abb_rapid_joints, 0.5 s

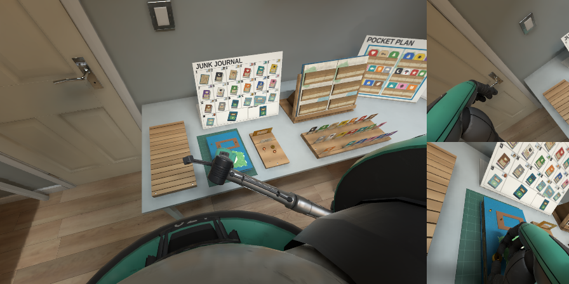R joints 1 28 -48 118 -18 -90 79, 340 -114 2, 0 1 -100, 88 -47 0, 5, tips 18 32 107, 18 59 107, 6 45 63, -10 43 56, -22 42 51. L joints 104 70 -57 116 86 -102 43, 406 274 507, 0 0 -100, -100 0 0, 96, tips 15 12 123, 21 -106 124, 4 -106 125, -13 -107 122, -28 -104 102. Torso joints 359. Base. Head -14 54. Camera 82 -18 579, 54 -14 -83, -25 -97 1
T_ROB_R: MoveAbsJ [1.2,27.8,-47.5,118.5,-18.1,-89.7,79.2], vmax, fine, tool0;
T_ROB_R: g_MoveTo 4.9;
T_ROB_R: Set_thumb [17.7,32.1,106.7];
T_ROB_R: Set_index [18.2,59.2,107.2];
T_ROB_R: Set_middle [6.5,44.7,63.1];
T_ROB_R: Set_ring [-9.9,42.9,55.9];
T_ROB_R: Set_little [-22.0,42.2,50.9];
T_ROB_L: MoveAbsJ [103.6,69.8,-57.5,115.6,86.2,-101.6,43.0], vmax, fine, tool0;
T_ROB_L: g_MoveTo 96.0;
T_ROB_L: Set_thumb [15.1,12.0,123.1];
T_ROB_L: Set_index [21.1,-105.7,124.2];
T_ROB_L: Set_middle [4.0,-106.2,125.3];
T_ROB_L: Set_ring [-12.5,-106.9,121.5];
T_ROB_L: Set_little [-28.1,-104.4,102.2];
Set_torso [358.9];
Set_base [0.0,0.0,0.0];
Set_head [-14.2,54.3];

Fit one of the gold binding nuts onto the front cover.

T_ROB_R: MoveAbsJ [1.6,9.1,-42.0,106.9,-30.5,-109.9,98.8], vmax, fine, tool0;
T_ROB_R: g_MoveTo 0.0;
T_ROB_R: Set_thumb [17.1,36.5,104.4];
T_ROB_R: Set_index [19.3,51.7,103.0];
T_ROB_R: Set_middle [6.5,44.8,63.1];
T_ROB_R: Set_ring [-10.0,43.1,55.8];
T_ROB_R: Set_little [-21.6,42.3,51.0];
T_ROB_L: MoveAbsJ [103.7,69.8,-57.5,115.7,86.2,-101.7,43.1], vmax, fine, tool0;
Set_base [-0.1,-0.1,0.0];
